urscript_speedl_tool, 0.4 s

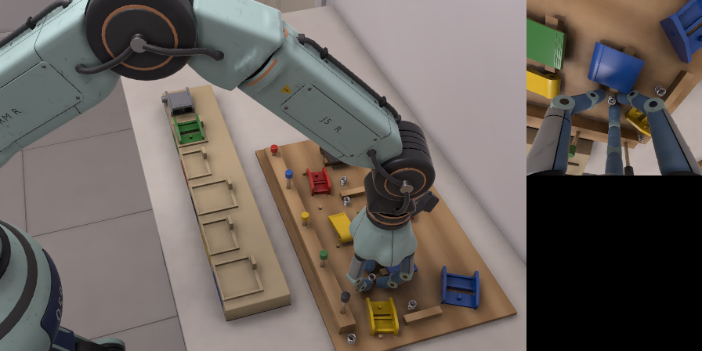R 168 770 515, 0 100 0, 11 0 -99, 18, tips 0 -23 146, 12 7 147, -12 7 147. Base. Camera 794, 0 73 69, 100 0 0

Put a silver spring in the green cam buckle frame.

speedl(in_tool([0.000, 0.000, 0.000, 0.00, 0.00, 0.00]), a=5)
rq_move(242)
set_thumb([0.000, 0.020, 0.000])
set_index([-0.010, -0.004, 0.000])
set_middle([0.009, -0.004, 0.000])
set_base([0.000, 0.000, 0.000])
